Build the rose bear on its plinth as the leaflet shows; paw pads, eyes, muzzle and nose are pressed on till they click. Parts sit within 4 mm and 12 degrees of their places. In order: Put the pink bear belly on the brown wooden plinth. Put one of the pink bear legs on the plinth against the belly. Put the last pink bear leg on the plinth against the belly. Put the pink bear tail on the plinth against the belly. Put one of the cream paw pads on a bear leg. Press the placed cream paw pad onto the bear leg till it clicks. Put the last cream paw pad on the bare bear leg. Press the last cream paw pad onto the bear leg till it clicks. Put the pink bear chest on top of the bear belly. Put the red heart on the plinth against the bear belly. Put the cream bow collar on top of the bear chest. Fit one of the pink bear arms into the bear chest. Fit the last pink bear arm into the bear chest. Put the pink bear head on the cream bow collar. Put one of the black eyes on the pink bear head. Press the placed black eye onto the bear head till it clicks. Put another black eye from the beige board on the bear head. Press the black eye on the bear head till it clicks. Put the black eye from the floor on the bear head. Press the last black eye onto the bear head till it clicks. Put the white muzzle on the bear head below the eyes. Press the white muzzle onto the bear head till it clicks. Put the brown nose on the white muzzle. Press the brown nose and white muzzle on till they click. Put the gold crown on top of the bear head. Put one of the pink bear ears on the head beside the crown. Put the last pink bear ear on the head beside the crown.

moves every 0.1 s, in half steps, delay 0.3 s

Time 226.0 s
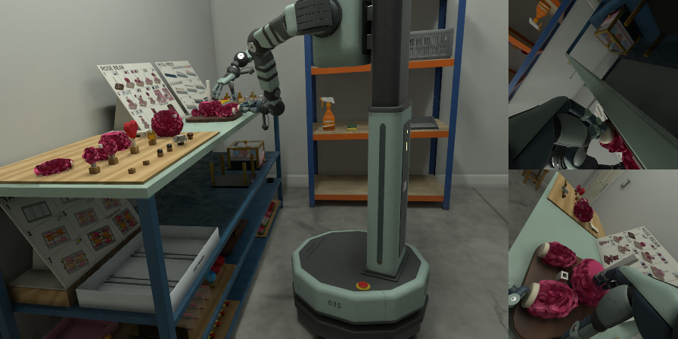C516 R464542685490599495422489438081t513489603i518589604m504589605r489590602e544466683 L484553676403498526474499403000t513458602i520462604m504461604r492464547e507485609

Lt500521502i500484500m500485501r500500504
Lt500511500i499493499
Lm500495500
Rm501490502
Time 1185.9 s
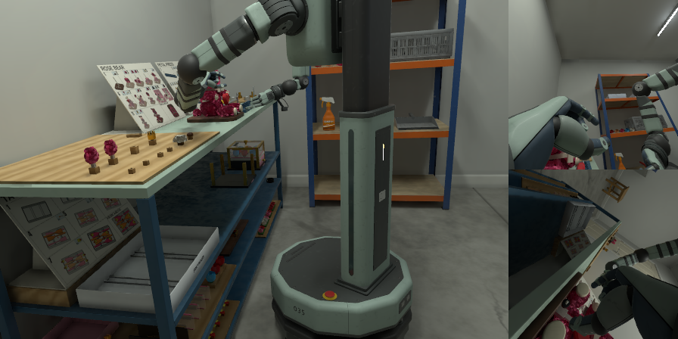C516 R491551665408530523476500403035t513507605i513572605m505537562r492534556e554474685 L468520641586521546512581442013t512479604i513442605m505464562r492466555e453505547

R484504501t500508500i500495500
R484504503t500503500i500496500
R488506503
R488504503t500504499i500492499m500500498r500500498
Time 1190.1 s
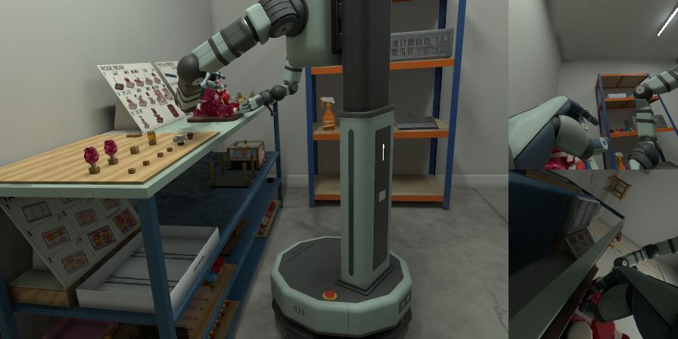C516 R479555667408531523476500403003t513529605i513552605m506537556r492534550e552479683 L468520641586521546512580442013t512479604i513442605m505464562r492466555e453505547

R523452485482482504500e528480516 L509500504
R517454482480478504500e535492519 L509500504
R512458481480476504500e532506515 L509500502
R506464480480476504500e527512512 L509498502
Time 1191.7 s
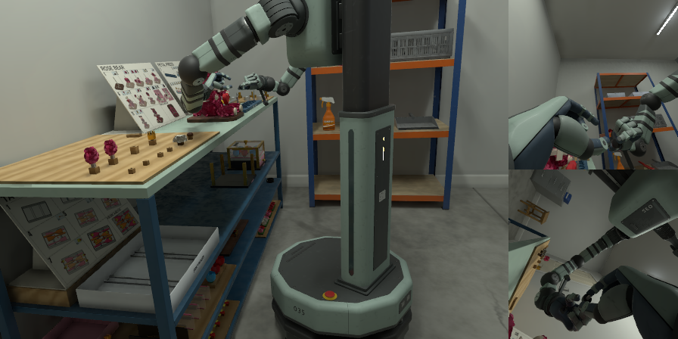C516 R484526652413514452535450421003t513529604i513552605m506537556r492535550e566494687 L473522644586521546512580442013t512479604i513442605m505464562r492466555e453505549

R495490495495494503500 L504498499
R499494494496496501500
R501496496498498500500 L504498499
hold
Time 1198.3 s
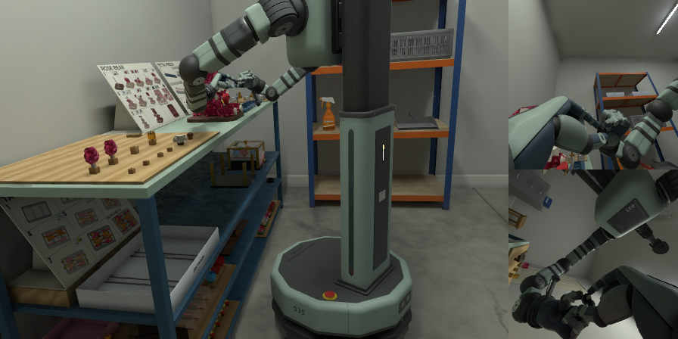C516 R480523649420506441546443432012t513523605i513558605m506537556r492535550e563507679 L478522646586521546512580442004t513473605i513450606m505463556r492465550e454505551

Rm500500502
hold
hold
hold
hold
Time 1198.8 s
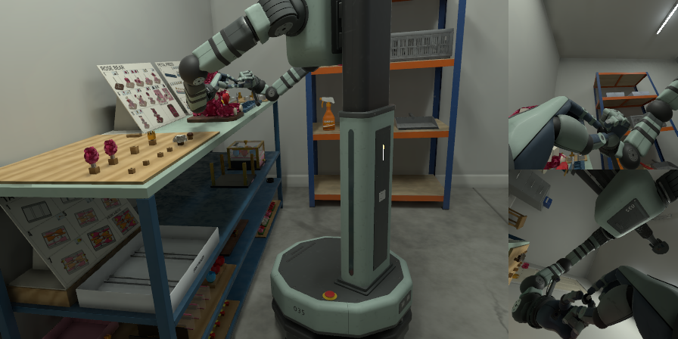C516 R480523649420506441546443432013t513521604i513557605m506536562r492534555e563507679 L478522646586521546512580442004t513473605i513450606m505463556r492465550e454505551

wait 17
R509496502 L499498496
R516496507 L495496495
R523496511 L495496495499498504500
R526494515500500498500 L499494496500496510500
R524492515501502494500 L502492498499492515500
R522492516502506489500 L502490498498488521500t500497499
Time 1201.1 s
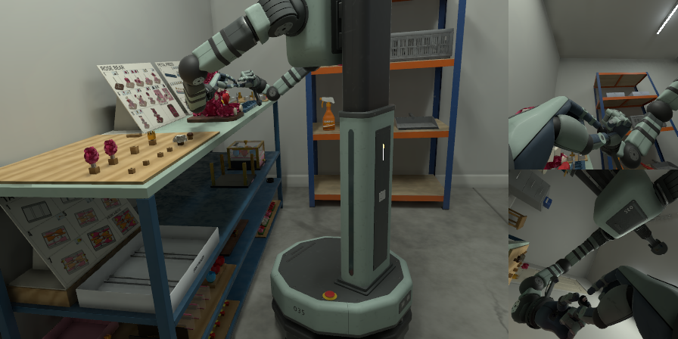C516 R482522650420506441546443432013t513521604i513557605m506536562r492534555e564506680 L477522646586521546512580442004t513473605i513450606m505463556r492465550e453505550

R519490512503510487500 L502490498498488527500
R515490511503512485500 L502490498498486529500t499502502i500498502m500500507r500501506
R513490512502512483500 L502488498497486531500t499500502i500500502
R513490512504510483500 L502488498497486531500t499499501i500502501
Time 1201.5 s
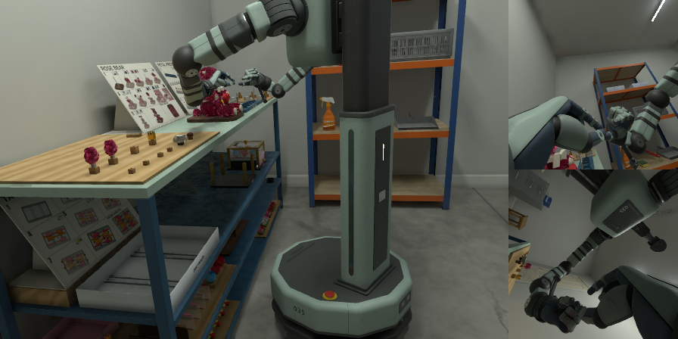C516 R487521654418512444540441430013t513521604i513557605m506536562r492534555e569502684 L477521646579533552505581441000t514467603i514456604m505463556r492465550e450498547

R513488512504510483500 L502488498499484531500t500495500i501504499
R513490512502512483500 L502490500499484531500t500496499i501506498m499500500
R513490512502512483500e525456513 L502490500497486531500t501493498i501507498m500500497r500500498
R511490514504512483500e527456510 L502490500497486531500
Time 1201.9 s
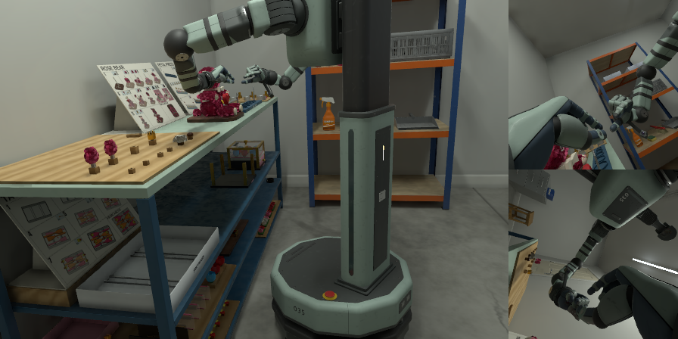C516 R489520658416524451526439425013t513521604i513557605m506536562r492534555e574488690 L476519646563551559493579439000t513467605i514455606m505463562r492466556e446486543

R511488514504512483500 L502490502499486531500r500500497e497474486
R511490512505512485500 L503490503499486531500i501507498m500500497e500482490
R511490512505510485500 L503494503496486529500r500500498e499478496
R511488512504510483500 L503494505496484529500m500500497r500500498
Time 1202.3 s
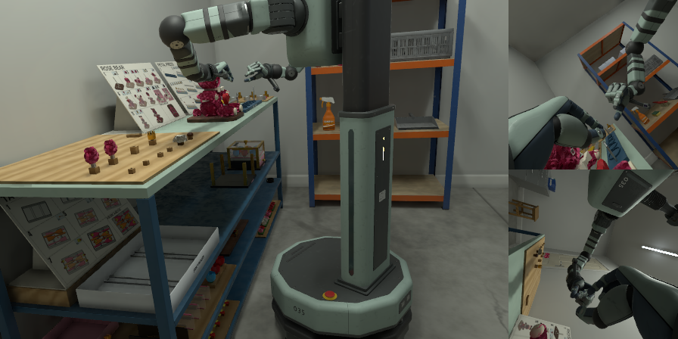C516 R491518661416536460510438422013t513521604i513557605m506536562r492534555e579477694 L476518646542565564481575437000t513465605i514457605m505463560r492466554e445478539

R513492512502512481500 L506496507499484531500r500500498
R511490512502512483500 L506492507499486531500m500500498r500499498
R509490512504512483500 L503494505497486531500
R507490515504512483500 L503494505499486531500
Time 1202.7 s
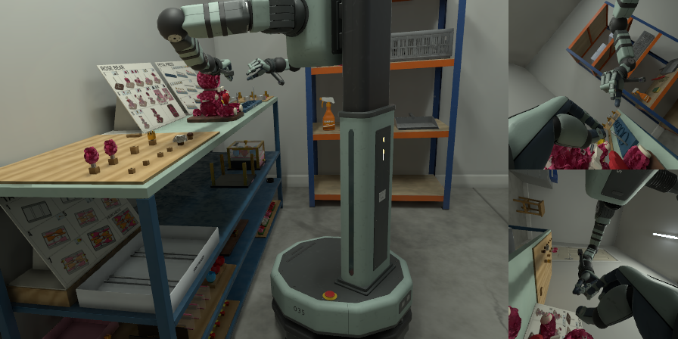C516 R493517664418548469495440420013t513521604i513557605m506536562r492534555e584468694 L475517648518573566472568432000t513466605i514458605m505463557r492466552e445473537

R505490515502510483500 L505494505499486531500
R503490516502510483500 L504494507496484529500
R500490518504512483500 L504496507496484529500
R496488519504512483500 L504496507499486531500
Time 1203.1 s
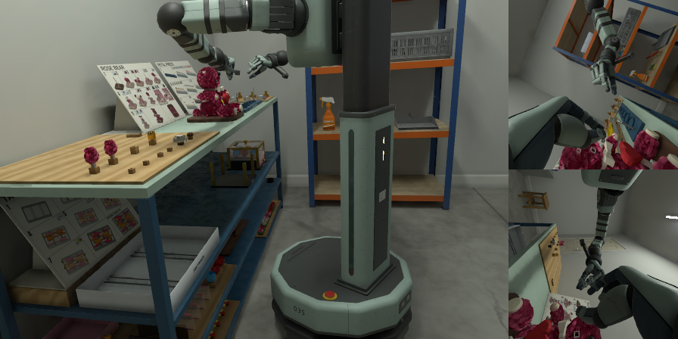C516 R495516668423559478480444420013t513521604i513557605m506536562r492534555e589459694 L475516649493575565465559428000t513466605i514458605m505463556r492465550e445469539

R494488520504512483500 L503496505499486531500
R495488522505512485500 L503496505499484531500
R495486522503512485500 L504498507499484531500e503504540
R496486521502512483500 L506498507499486531500e505508542
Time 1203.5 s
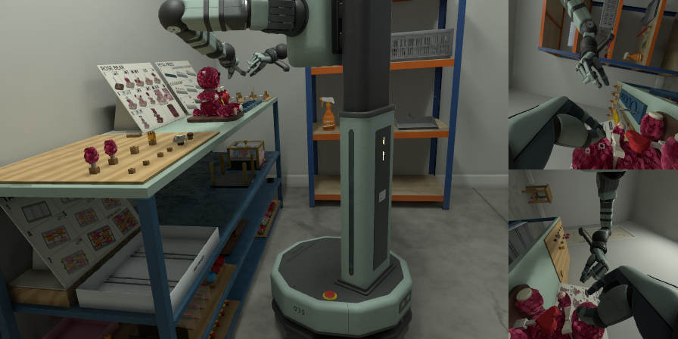C516 R495514673430570486466450421013t513521604i513557605m506536562r492534555e590452693 L474515651468572561461549422000t513466605i514458605m505463556r492465550e445466544

R494488520504512483500 L504496507499486531500e506506544
R494488520504510483500 L502496508499484531500e509506549
R493488522504510483500 L502498508498484529500e512502555
R493488524504512483500 L504498507496486529500e518482566
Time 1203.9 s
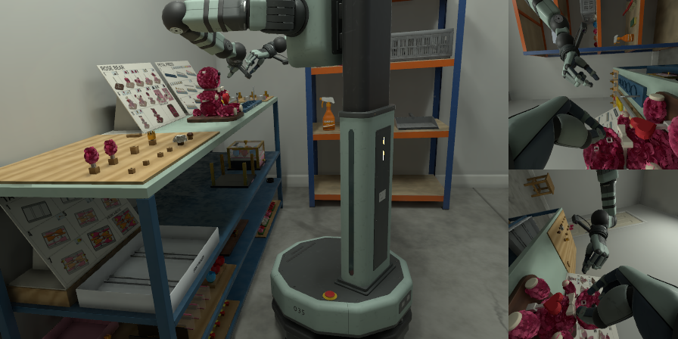C516 R494512679438578494453457423013t513521604i513557605m506536562r492534555e591446691 L474515653445563555459538417000t513466605i514458605m505463556r492465550e445466553

R493488522504512483500 L504498507497486531500e533454585
R495490522502512483500 L502500508499484531500e549438594
R495488522503512485500 L498500511499484531500e553450583
R495488522505512485500 L496500511499484531500e545476566
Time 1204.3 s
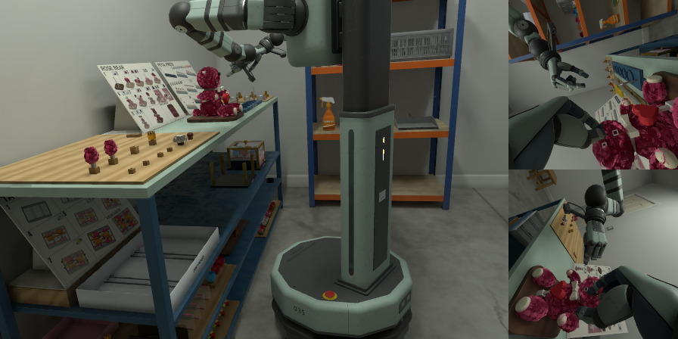C516 R492510685449586501441466426013t513521604i513557605m506536562r492534555e588440688 L474514655426549546462526411000t513466605i514458605m505463556r492465550e448465565

R492488520504512483500 L492504512499484531500
R492488518504512483500 L492504512499486531500
R492488520504510483500 L492504512496486529500
R493488522504510483500 L493504514496484529500
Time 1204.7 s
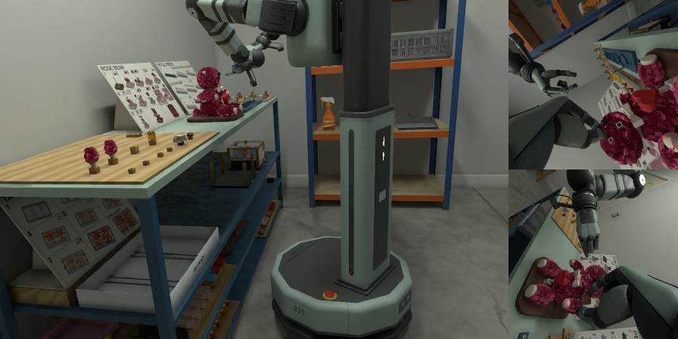C516 R491508690461592508431476432013t513521604i513557605m506536562r492534555e585436686 L473514658412530536468516407000t513466605i514458605m505463556r492465550e459454584

R493490522504512483500 L493504516498484529500
R492490520502512483500 L493504516498486529500
R494490518503510487500 L488504511498490521500
R495492513504508489500 L483502508501494512500
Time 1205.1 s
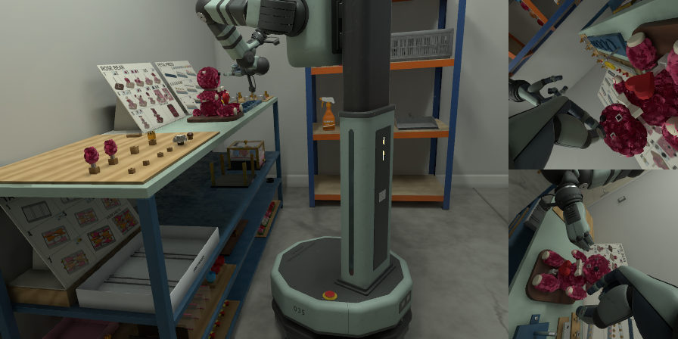C516 R490506696474596513423488437013t513521604i513557605m506536562r492534555e580432683 L470514661404509525476507403000t513466605i514458605m505463556r492465550e466457593

R497494507502506491500 L479500505499498506500
R498494502501504494500 L478498503
R498496502 L484496501
R498496500502502498500 L490498502
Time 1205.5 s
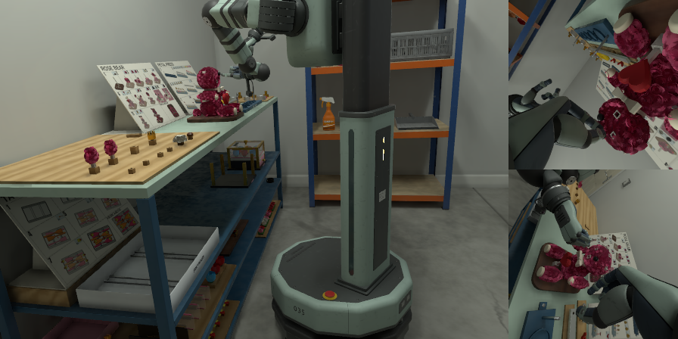C516 R489505700485597517418497443013t513521604i513557605m506536562r492534555e575429680 L467514664402495518482504402000t513466605i514458605m505463556r492465550e470460598

hold
R502498498
L501498496
hold
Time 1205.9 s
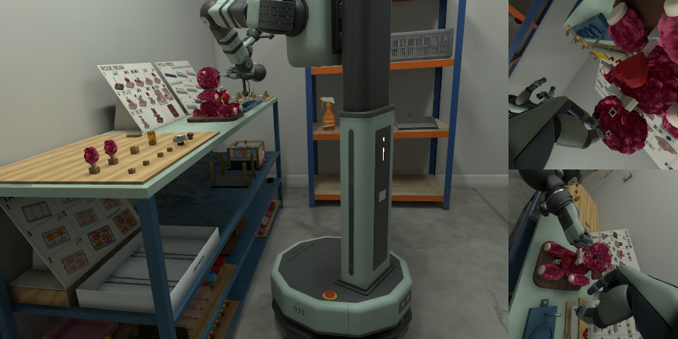C516 R488504701488598517417500444013t513521604i513557605m506536562r492534555e573429679 L464514665402495518482503402000t513466605i514458605m505463556r492465550e468460597

hold
hold
R499500496 L499498496
hold
L499498496
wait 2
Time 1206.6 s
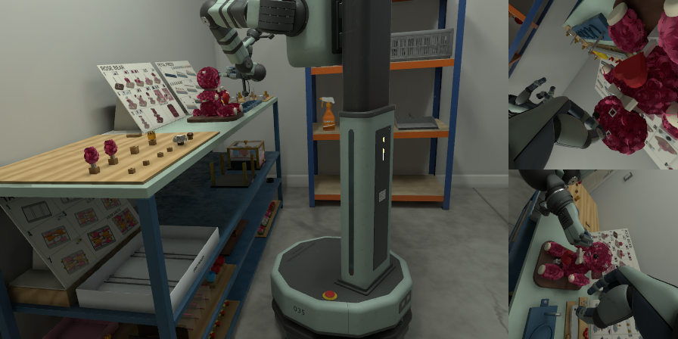C516 R488504701488598517417500445013t513521604i513557605m506536562r492534555e573429679 L464514665402495518481503402000t513466605i514458605m505463556r492465550e468460597

Ri499501500
Rt500496501i500505501m499500504r500500501
Rt500487502i500513502m499501517r500498511
Rt500476500i502524500m498519535r498508533
Rt500473498i504525498m498546538r497539546
Rt500479497i504517498m498546526r496554536
Ri503510498m500533509r498548515
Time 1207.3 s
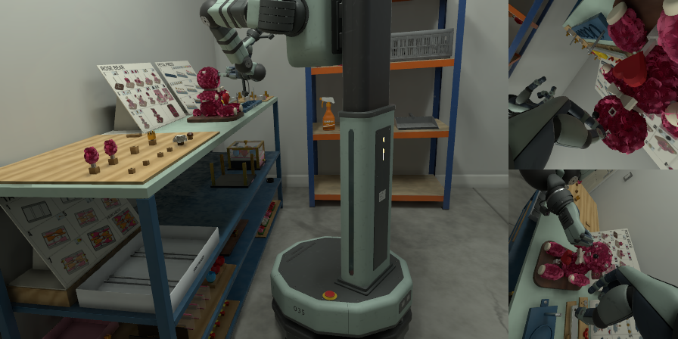C516 R488504701488598517417500444019t513517606i513563606m505536568r492533557e573429679 L464514665402495518481503402000t513466605i514458605m505463556r492465550e468460597

Rm500517500r501522501
Rm501509499r501510498
R498498498
R487500499
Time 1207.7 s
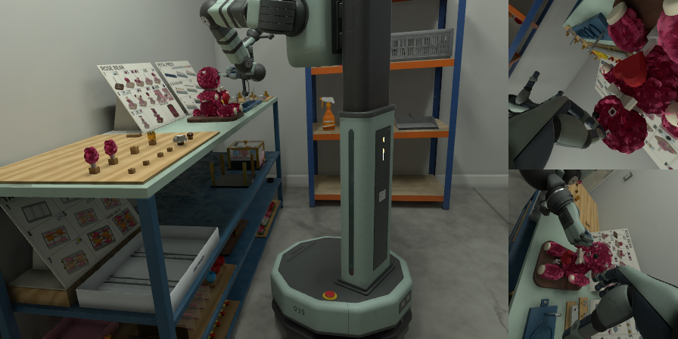C516 R488504701488598517417500444081t513491604i517588605m503581606r488580604e573429679 L464514665402495518481503402000t513466605i514458605m505463556r492465550e468460597

R473502500
R459504501
R449506503
R434508506
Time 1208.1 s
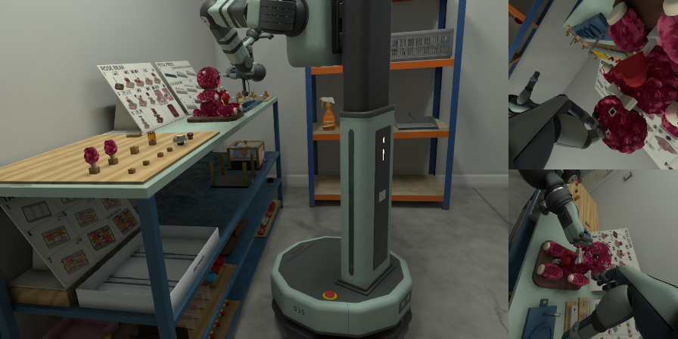C516 R487504701488598517417500445081t513489603i517589604m504590605r489589602e572429679 L464514665402495518481503402000t513466605i514458605m505463556r492465550e468460597

R420510507
R415512504
R418514498
R421520485
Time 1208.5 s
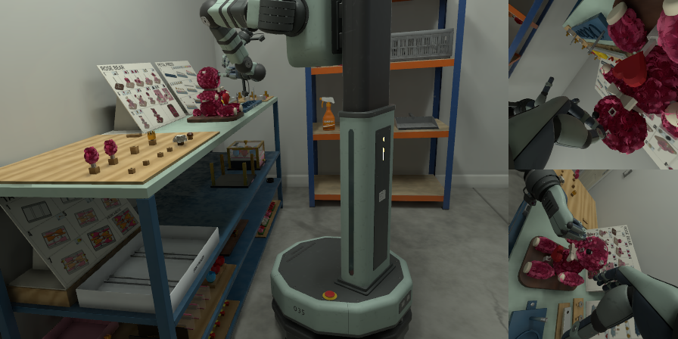C516 R476506703488598517417500444081t513489603i517589604m504590605r489590602e561435679 L464514665402495518481503402000t513466605i514458605m505463556r492465550e468460597

R425526474
R433526457
R447522446
R464514447
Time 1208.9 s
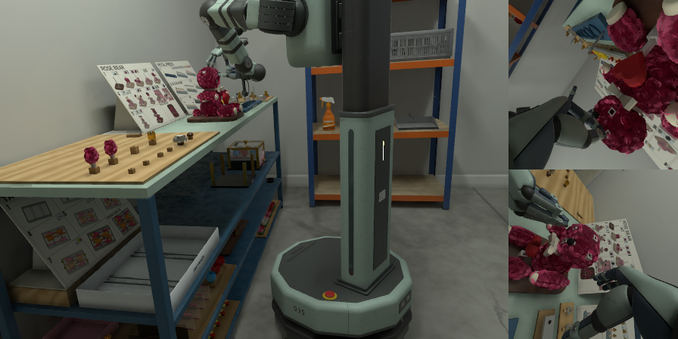C516 R457510703489598517417500444081t513489603i517589604m504590605r489590602e544451674 L464514665402495518481503402000t513466605i514458605m505463556r492465550e468460597

R480506453
R492500465
R498498472
R500498482
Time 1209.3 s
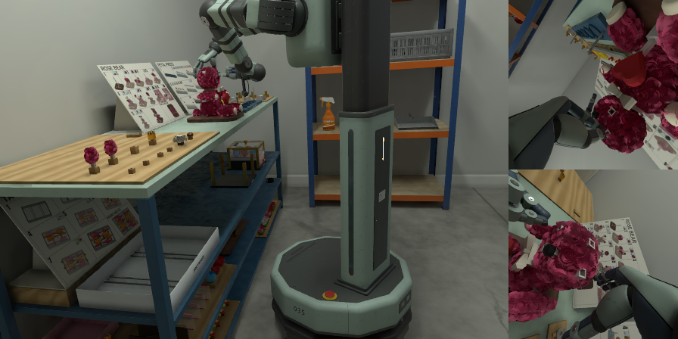C516 R444515692488598517417500444081t513489603i517589604m504590605r489590602e533462665 L463514665402495518481503402000t513466605i514458605m505463556r492465550e468460597

R501496487
hold
hold
hold
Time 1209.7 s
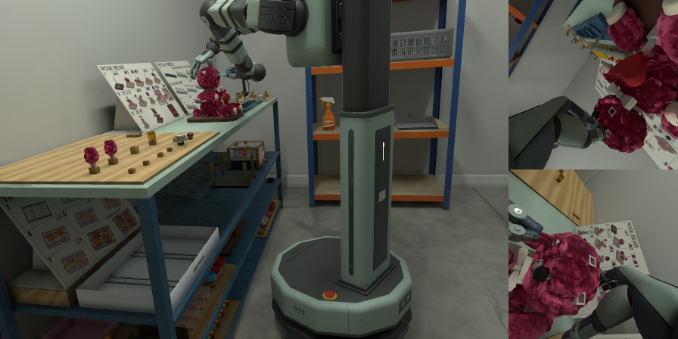C516 R442515687488598518417500444081t513489603i517589604m504590605r489590602e533458664 L464514665402495518481503402000t513466605i514458605m505463556r492465550e468460597

hold
hold
R507500496
hold
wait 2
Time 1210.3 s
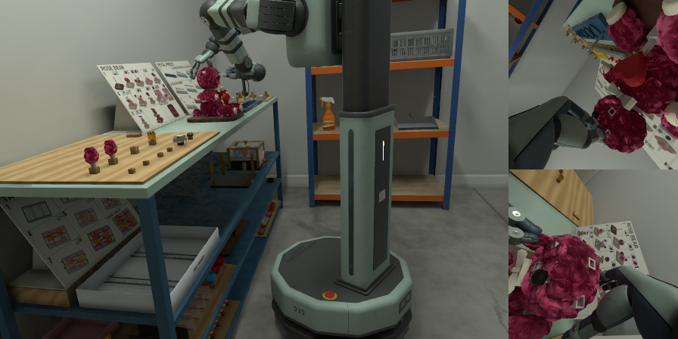C516 R442515686488598517417500444081t513489603i517589604m504590605r489590602e533458664 L464514665402495518481503402000t513466605i514458605m505463556r492465550e468460597

R506498511 L503500497
R509498525 L505500497
R516498533 L509500496
R525494540 L511498495
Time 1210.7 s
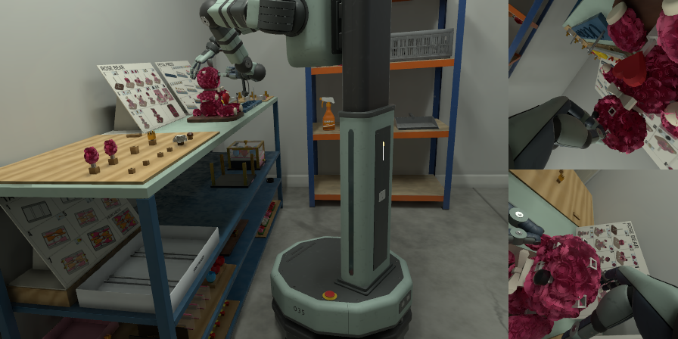C516 R442516686488598517417500444081t513489603i517589604m504590605r489590602e533457664 L464514665402495518481503402000t513466605i514458605m505463556r492465550e468460597

R545486547 L513498495
R563478552 L515496495
R575470545500502500500 L517496494
R585470531500506500500 L517498492
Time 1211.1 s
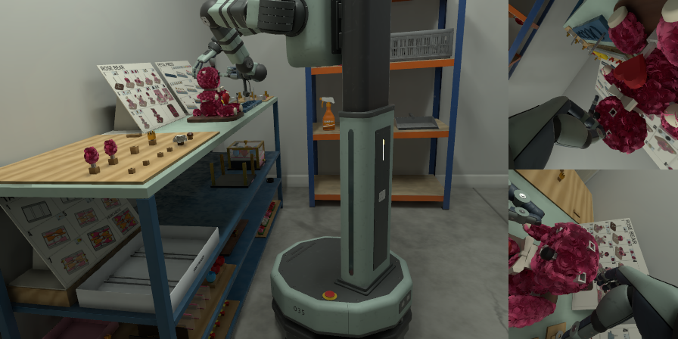C516 R445515694488598517417500444081t513489603i517589604m504590605r489590602e534461666 L465514664402495519481503402000t513466605i514458605m505463556r492465550e469460597

R589474513502516500500e583418531 L512498491500500498500
R591480496502524498500 L510496492500502498500
R592484488501528496500 L508498490499502496500
R592490488499530496500 L506498490499502496500
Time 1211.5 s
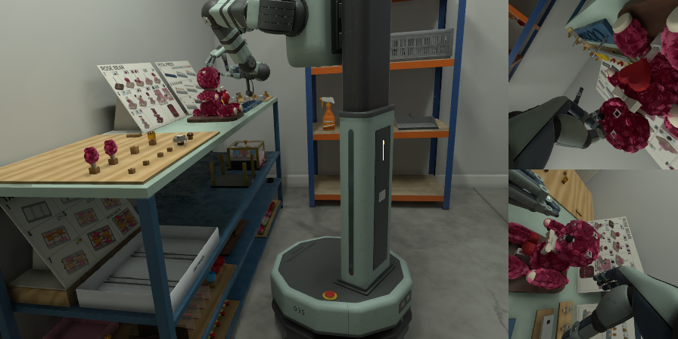C516 R460510704488598518416500446081t513489603i517589604m504590605r489590602e547447675 L468514663402495519481503402000t513466605i514458605m505463556r492465550e470460598

R588496489500530498500 L502498489499504494500
R582502490502532498500 L502498491499504494500
R572514490501532496500 L502496491499502496500
R563526490501532496500 L504496489499504496500
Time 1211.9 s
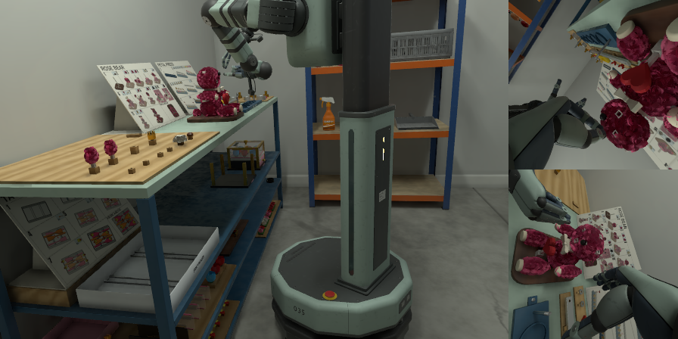C516 R480506704494598521406501465081t513489603i517589604m504590605r489590602e567431678 L470514662402498520480503402000t513466605i514458605m505463555r492465550e469459597

R555532490501534496500 L502498489499504494500
R553532490501534496500 L502498491499502494500
R553534488502532498500 L504498491499502494500
R553534490502534498500 L504496489499504494500
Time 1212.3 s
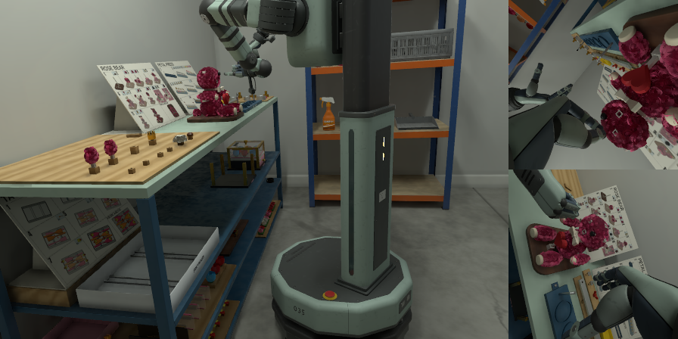C516 R497510703501598522401503489081t513489603i517589604m504590605r489590602e579424677 L471514660403502523477502403000t513466605i514458605m505463556r492465550e468458596

R553534490502534498500 L504496489499504494500
R553534490502532498500 L502498489499504496500
R551534491501532496500 L502496489499504496500
R551534491501534496500e491508504 L504496489499502494500
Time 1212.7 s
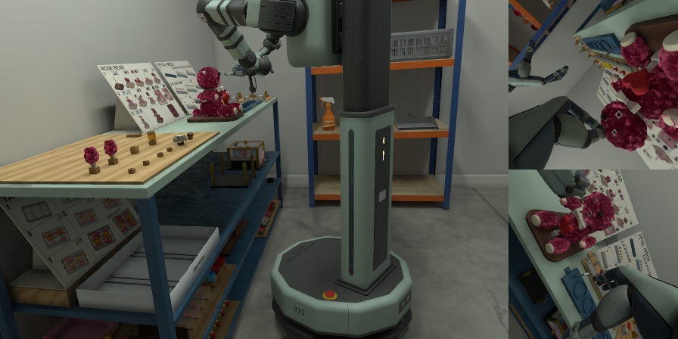C516 R509518701508597522401505516081t513489603i517589604m504590605r489590602e583423677 L472513659403507525475502403000t513466605i514458605m505463556r492465550e466457593

R553536490502534498500 L502496491499502494500
R554538492502534498500 L502498491497504495500
R552538493502534498500 L502496491499504496500
R549536491503532497500 L504498489499504496500
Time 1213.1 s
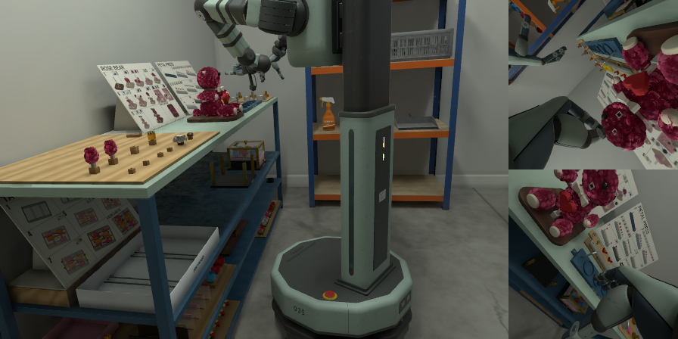C516 R522525700516597519409507541081t513489603i517589604m504590605r489590602e584423677 L472513657404511527473502404000t513466605i514458605m505463556r492465550e464456591

R544542494501532496500 L504498489499504494500
R534548499501534496500 L502498489499502494500
R524552505502534498500 L502498491499502494500
R516556509502534498500 L504498491499504494500
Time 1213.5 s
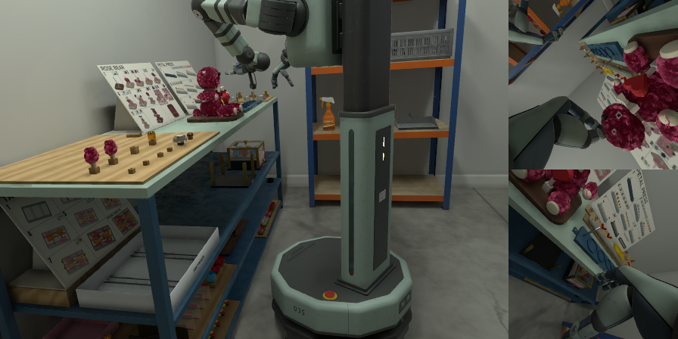C516 R533534699522596516422507563081t513489603i517589604m504590605r489590602e579426678 L473513656406515530470502405000t513466605i514458605m505463556r492465550e463455589

R514560509502534498500 L504498491499504496500
R512562510502534498500 L504498489497504497500
R513562512502534498500 L504496489497502495500e489504486
R513562512503532497500 L502496491499502494500e489504486
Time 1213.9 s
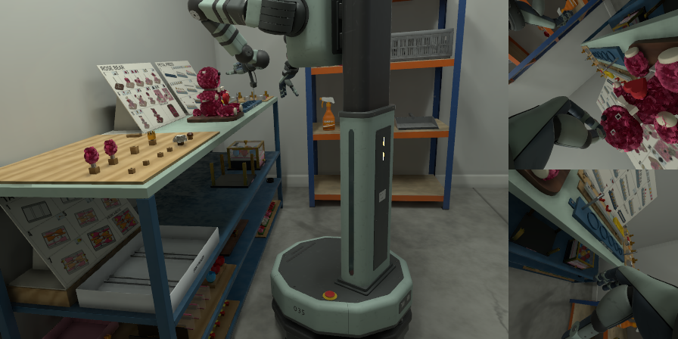C516 R540546700528596510442509581081t513489603i517589604m504590605r489590602e567433680 L474513654407519532468502405000t513466605i514458605m505463556r492465550e460455586

R515564511503532497500 L502498491499504496500e488506484
R515564511502534498500 L502498489499504496500e488508482
R513560513502534498500 L504496489499504494500e486510481
R511560514502534498500 L504496491499504494500e486510481
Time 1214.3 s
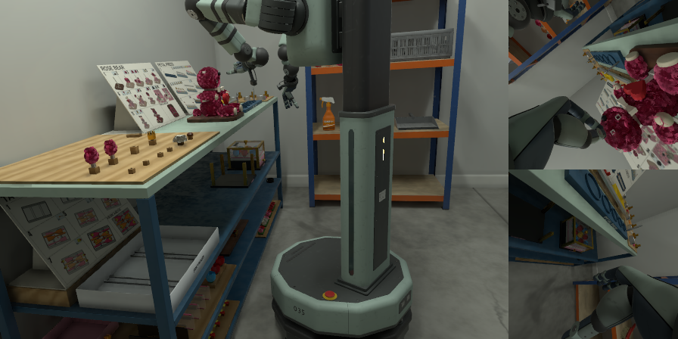C516 R542560703531595503464508593081t513489603i517589604m504590605r489590602e556447681 L474512653409523534466502406000t513466605i514458605m505463556r492465550e458454583

R510560510502532498500 L504498489499502494500e486512481
R512558508502532498500 L504498489499502496500e485516477
R514558509502534500500 L502498491499504496500e482520475
R515556513504532499500 L502498491499504494500e482524473
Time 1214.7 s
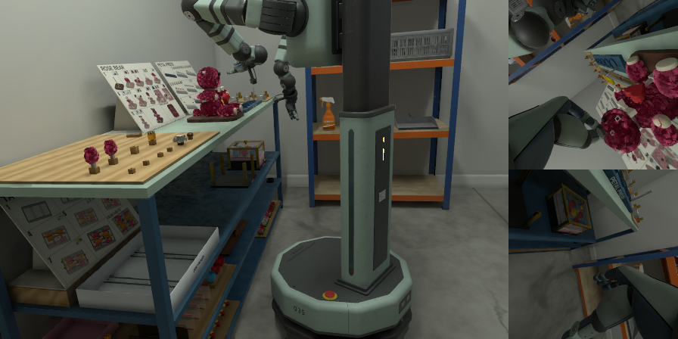C516 R545575706533594495490508599081t513489603i517589604m504590605r489590602e551462682 L475512651411527536463502407000t513466605i514458605m505463556r492465550e456456579

R513546512502526498500 L502498491e484522475
R511536506500520498500 L502498491500502498500e487520480
R509526504502516500500 L503498493500502498500e490518484
R505518503502512500500 L503498495500502498500e491516486
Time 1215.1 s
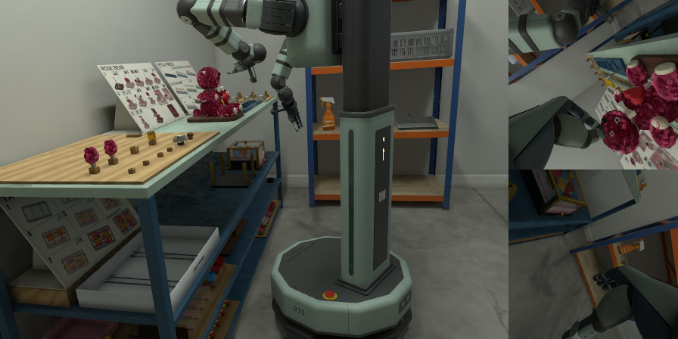C516 R548588708532594489516507599081t513489603i517589604m504590605r489590602e549477681 L475512650413532538461503408000t513466605i514458605m505463556r492465550e453459574

R502512502500506500500 Le494514489
R502508500500504500500 L502500498500500498500e494512491
L502500498e496510493
hold
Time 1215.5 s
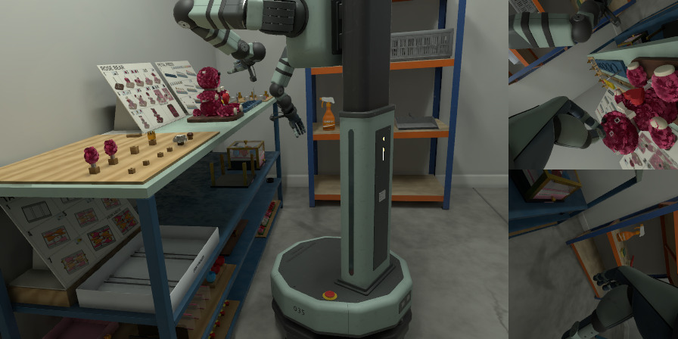C516 R550595709532594485529506596081t513489603i517589604m504590605r489590602e548486679 L476512649414533539460503409000t513466605i514458605m505463556r492465550e451462571

hold
R502498500
hold
hold
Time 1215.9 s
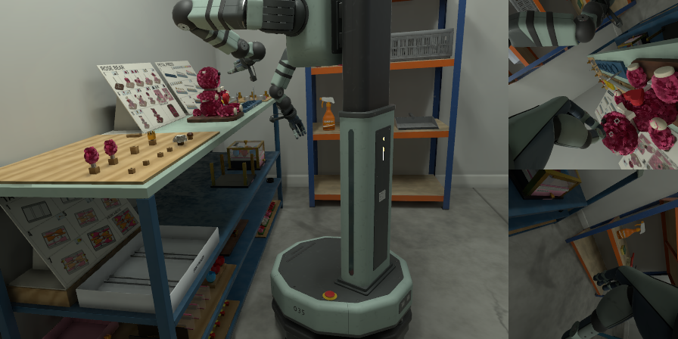C516 R550596709531594484531506595081t513489603i517589604m504590605r489590602e548487679 L476512649414534539460503409000t513466605i514458605m505463556r492465550e450463570

R500498500
R498498500
hold
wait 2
Rm500499500
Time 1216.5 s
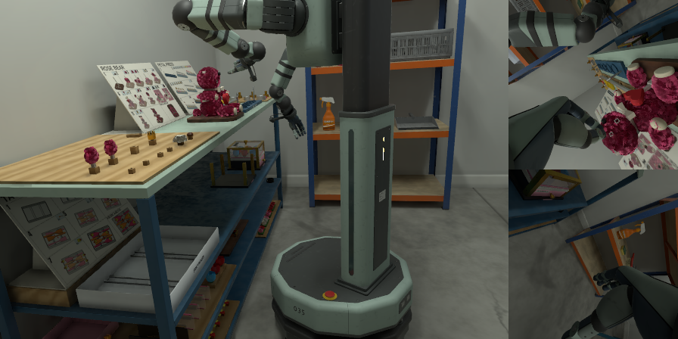C516 R550596710531594484531506595081t513489603i517589604m504590605r489590602e548487679 L476512649414534539460503408000t513466605i514458605m505463556r492465550e450463570

Ri499500500m499487500r500494501
Ri497500500m500460488r501468497
Ri496500500m501453471r502447475
Rm502463460r502453458
Ri498500500m502483468r502475461
Rr501494477
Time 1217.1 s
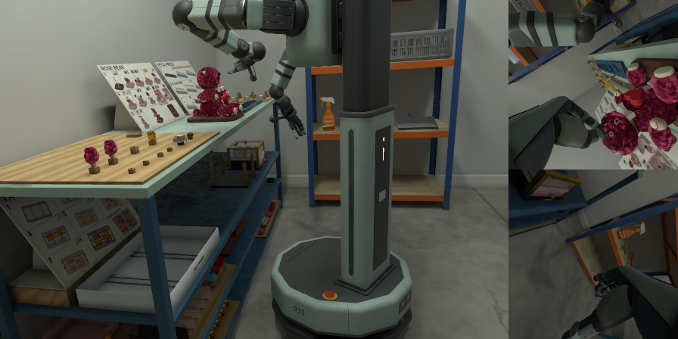C516 R550596710531594484531506595075t512489603i516589604m503563601r490570603e548487678 L476512649414534539460503408000t513466605i514458605m505463556r492465550e450463570

hold
Rr500500495
Rr500501496 B498501500
B490505500
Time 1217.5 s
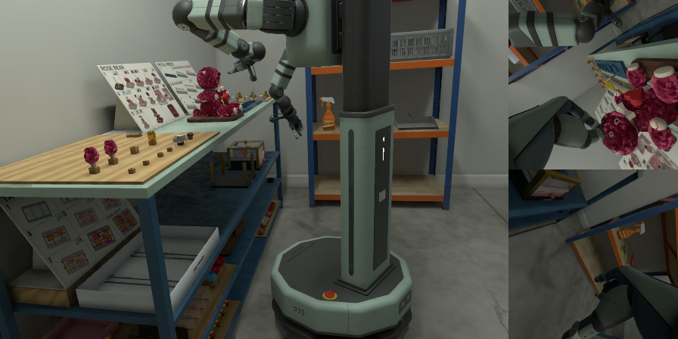C516 R550596710531594484531506595061t513489603i513589604m505537563r492533560e548487678 L476512649414534539460503408000t513466605i514458605m505463556r492465550e450463570

B479510500
B469516500
B460520500
B453524500
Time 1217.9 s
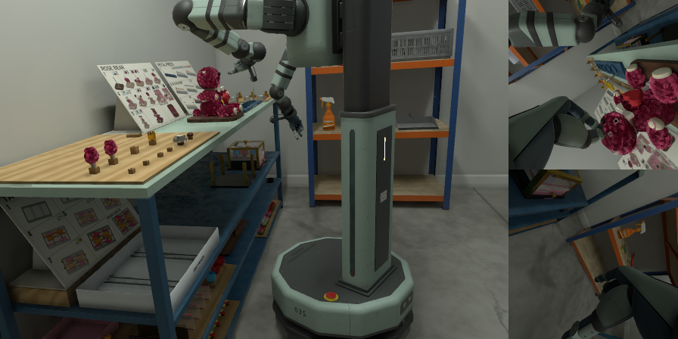C516 R551597707531593483531507595061t512489603i513589604m506536563r492534555e549487677 L477512647414534539460503408000t513466605i514458605m505463556r492465550e451463568

B448526501
B445527501
B444528500
B445528500
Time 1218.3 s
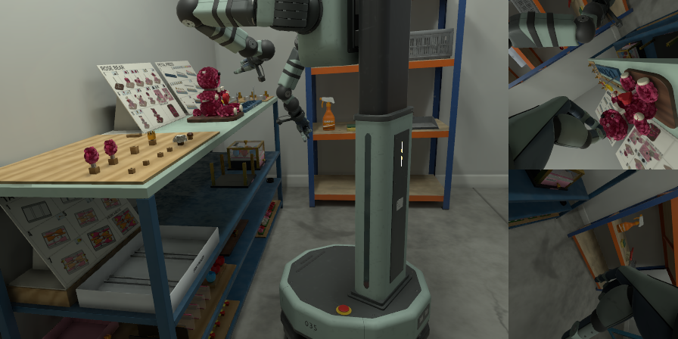C516 R558596687531594484531506595061t512489603i513589604m506536563r492534555e555487659 L484511626414534539460503408000t513466605i514458605m505463556r492465550e457463550

B448526500
B454523500
B461519500
B469515501
